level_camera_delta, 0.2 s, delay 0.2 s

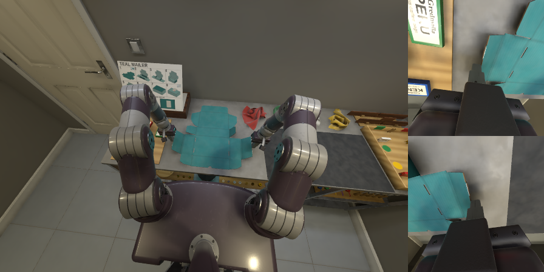R 316 793 424, -11 99 2, 99 11 -10, 0. L -209 792 473, 12 99 -1, 99 -12 -9, 0. Base. Head 6 58. Camera 855, 0 85 53, 100 0 0

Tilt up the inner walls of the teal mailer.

R474485501500500501505 L525483497500500499500 B500500500
